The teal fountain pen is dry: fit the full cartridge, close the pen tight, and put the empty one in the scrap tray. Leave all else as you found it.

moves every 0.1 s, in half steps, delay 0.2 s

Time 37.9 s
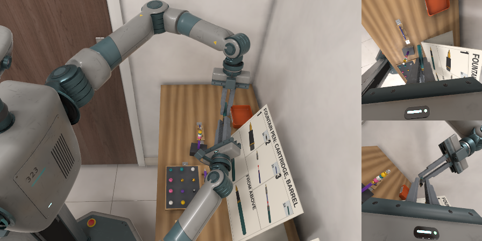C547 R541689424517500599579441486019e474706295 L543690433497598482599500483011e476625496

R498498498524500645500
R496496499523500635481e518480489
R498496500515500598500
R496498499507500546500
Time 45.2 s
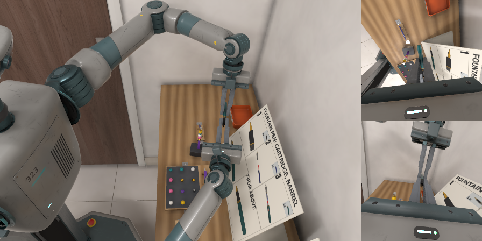C547 R541689424517500599595473484009e474706295 L543690434497598482599500483011e476625496

R499498496478500355500
R499496496476502355500
R499496496476502355500
R499496496478502355500
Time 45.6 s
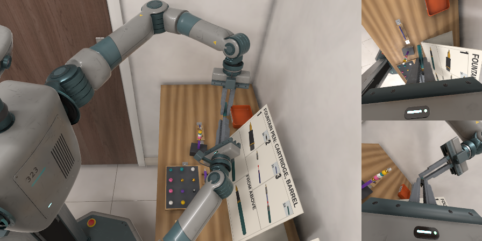C547 R541689423516500599544411493009e472707297 L543690433497598482599500483011e476625496

R499494496478500355500
R499494496478500355500e499502508
R499494496478500355500
R499494496478500355500
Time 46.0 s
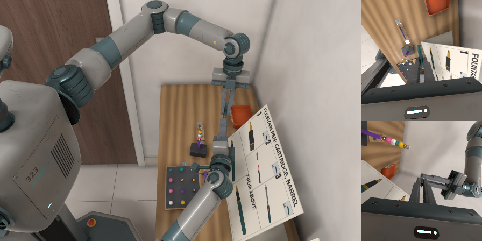C547 R541689423516501599464407506009e471709298 L543690433497598482599500483011e476625496

R499492496478500355500
R499492496478500355500
R497492495478500355500
R497494495480500355500e497502506
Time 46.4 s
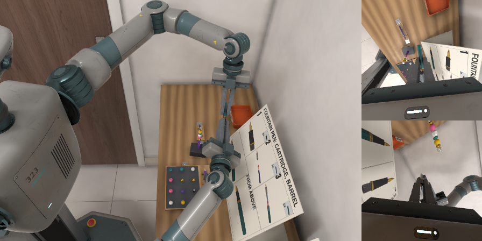C547 R541689423517501599408464516009e470709299 L543690433497598482599500483011e476625496

R497494495480500355500
R497494495480498355500
R495494495478498355500
R494494497478498355500
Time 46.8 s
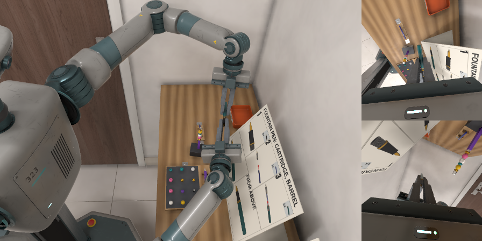C547 R541689423517501599412545515009e470709299 L543689433497598482599500483011e476625496

R494494497478500355500
R494494497478500355500e499500504
R494494497479500361500
R494494497485498401500
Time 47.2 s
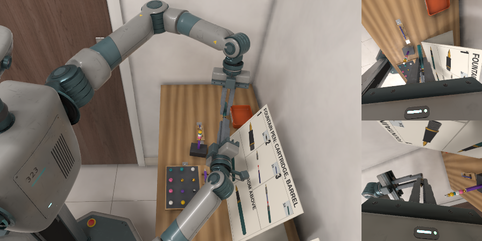C547 R541689423517501599473596504009e469710300 L542690434497598482598500483011e476625496

R494496499493498444500
hold
hold
hold
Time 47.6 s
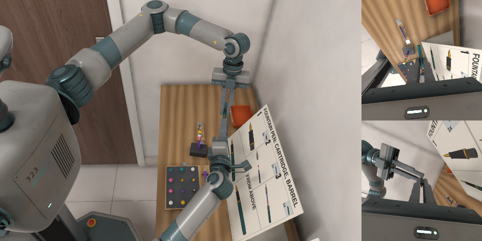C547 R541689422517501598526596495009e469710300 L542690434496598482598500483011e476625496

hold
L500498502
L501498508
L503498523
L504498537
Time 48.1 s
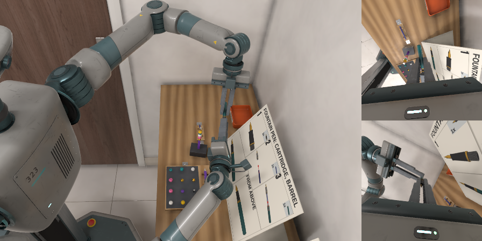C547 R541689423517500598528596495009e469710300 L543690434496598482598500483011e476625496

L508498552
L508498562
L509498570
L509500574
